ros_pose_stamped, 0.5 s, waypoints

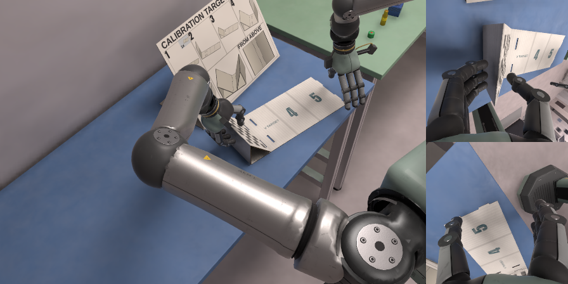R 543 -287 72, -13 -8 -99, -94 33 10, 126, tips 0 -76 145, 23 74 147, 0 74 147, -23 74 146. L 607 85 91, -1 -46 -89, 0 -89 46, 34, tips 0 27 145, 23 -24 147, 0 -24 147, -23 -24 147. Base. Camera -34 549 1020, 53 -33 -78, -58 -81 -6
right_pose: {position: {x: 0.5433, y: -0.2870, z: 0.0724}, orientation: {x: 0.578, y: -0.812, z: -0.008, w: 0.077}}
right_gripper: {position: 0.1261}
right_thumb: {thumb_x: 0.0000, thumb_y: -0.0757, thumb_z: 0.1449}
right_index: {index_x: 0.0230, index_y: 0.0739, index_z: 0.1467}
right_middle: {middle_x: 0.0000, middle_y: 0.0742, middle_z: 0.1468}
right_ring: {ring_x: -0.0230, ring_y: 0.0741, ring_z: 0.1465}
left_pose: {position: {x: 0.6070, y: 0.0848, z: 0.0914}, orientation: {x: 0.972, y: 0.000, z: -0.003, w: 0.237}}
left_gripper: {position: 0.0340}
left_thumb: {thumb_x: 0.0000, thumb_y: 0.0273, thumb_z: 0.1450}
left_index: {index_x: 0.0230, index_y: -0.0244, index_z: 0.1466}
left_middle: {middle_x: 0.0000, middle_y: -0.0244, middle_z: 0.1466}
left_ring: {ring_x: -0.0230, ring_y: -0.0244, ring_z: 0.1466}
base: {forward: 0.0000, left: 0.0000, turn_left: 0.000}

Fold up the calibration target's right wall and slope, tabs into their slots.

right_pose: {position: {x: 0.5336, y: -0.3144, z: 0.0440}, orientation: {x: 0.702, y: -0.705, z: -0.026, w: 0.098}}
right_thumb: {thumb_x: 0.0000, thumb_y: -0.0750, thumb_z: 0.1455}
right_index: {index_x: 0.0230, index_y: 0.0734, index_z: 0.1466}
right_middle: {middle_x: 0.0000, middle_y: 0.0734, middle_z: 0.1475}
right_ring: {ring_x: -0.0230, ring_y: 0.0735, ring_z: 0.1472}
left_pose: {position: {x: 0.6080, y: 0.0870, z: 0.0882}, orientation: {x: 0.946, y: 0.000, z: -0.005, w: 0.323}}
left_gripper: {position: 0.0183}
left_thumb: {thumb_x: 0.0000, thumb_y: 0.0229, thumb_z: 0.1449}
left_index: {index_x: 0.0230, index_y: -0.0194, index_z: 0.1467}
left_middle: {middle_x: 0.0000, middle_y: -0.0194, middle_z: 0.1467}
left_ring: {ring_x: -0.0230, ring_y: -0.0194, ring_z: 0.1467}
base: {forward: -0.0001, left: -0.0002, turn_left: 0.000}
